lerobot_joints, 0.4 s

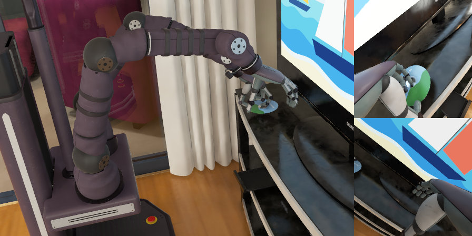R joints -44 13 -38 94 -21 42 14, 628 -252 861, 0 0 -100, 100 0 0, 114, tips 15 -24 137, 21 109 141, 4 109 141, -13 110 136, -28 111 118. L joints -19 38 -10 88 -2 24 -13, 703 110 661, -4 -7 -100, -93 38 1, 29, tips 15 -10 124, 15 -71 123, 7 -36 71, -9 -34 63, -23 -33 56. Torso joints 205. Camera 179 -1461 1534, 12 87 -47, 97 -19 -12
{"right_j1.pos": -43.6, "right_j2.pos": 13.1, "right_j3.pos": -37.5, "right_j4.pos": 94.5, "right_j5.pos": -20.9, "right_j6.pos": 41.5, "right_j7.pos": 14.2, "right_grip.pos": 100, "right_thumb_x.pos": 15.0, "right_thumb_y.pos": -24.4, "right_thumb_z.pos": 137.4, "right_index_x.pos": 21.1, "right_index_y.pos": 109.2, "right_index_z.pos": 140.6, "right_middle_x.pos": 3.9, "right_middle_y.pos": 109.5, "right_middle_z.pos": 140.5, "right_ring_x.pos": -12.6, "right_ring_y.pos": 110.0, "right_ring_z.pos": 135.9, "right_little_x.pos": -28.1, "right_little_y.pos": 111.1, "right_little_z.pos": 118.2, "left_j1.pos": -18.8, "left_j2.pos": 37.5, "left_j3.pos": -10.2, "left_j4.pos": 87.8, "left_j5.pos": -1.6, "left_j6.pos": 24.1, "left_j7.pos": -12.8, "left_grip.pos": 25, "left_thumb_x.pos": 14.9, "left_thumb_y.pos": -10.2, "left_thumb_z.pos": 123.5, "left_index_x.pos": 15.4, "left_index_y.pos": -71.3, "left_index_z.pos": 122.9, "left_middle_x.pos": 6.6, "left_middle_y.pos": -36.3, "left_middle_z.pos": 70.9, "left_ring_x.pos": -8.6, "left_ring_y.pos": -34.4, "left_ring_z.pos": 62.6, "left_little_x.pos": -22.9, "left_little_y.pos": -33.5, "left_little_z.pos": 55.8, "t1.pos": 205.0}

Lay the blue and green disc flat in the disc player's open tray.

{"right_j1.pos": -43.6, "right_j2.pos": 13.1, "right_j3.pos": -37.5, "right_j4.pos": 94.4, "right_j5.pos": -20.9, "right_j6.pos": 41.4, "right_j7.pos": 14.2, "right_grip.pos": 100, "right_thumb_x.pos": 15.0, "right_thumb_y.pos": -24.3, "right_thumb_z.pos": 137.4, "right_index_x.pos": 21.1, "right_index_y.pos": 109.2, "right_index_z.pos": 140.6, "right_middle_x.pos": 3.9, "right_middle_y.pos": 109.5, "right_middle_z.pos": 140.5, "right_ring_x.pos": -12.6, "right_ring_y.pos": 110.0, "right_ring_z.pos": 135.9, "right_little_x.pos": -28.1, "right_little_y.pos": 111.1, "right_little_z.pos": 118.2, "left_j1.pos": -41.2, "left_j2.pos": 25.1, "left_j3.pos": -28.9, "left_j4.pos": 115.7, "left_j5.pos": -3.8, "left_j6.pos": 10.7, "left_j7.pos": -2.5, "left_grip.pos": 12, "left_thumb_x.pos": 15.1, "left_thumb_y.pos": -12.9, "left_thumb_z.pos": 123.3, "left_index_x.pos": 15.8, "left_index_y.pos": -68.4, "left_index_z.pos": 121.9, "left_middle_x.pos": 6.6, "left_middle_y.pos": -36.3, "left_middle_z.pos": 70.8, "left_ring_x.pos": -8.6, "left_ring_y.pos": -33.7, "left_ring_z.pos": 63.2, "left_little_x.pos": -22.9, "left_little_y.pos": -33.5, "left_little_z.pos": 55.8, "t1.pos": 205.0}
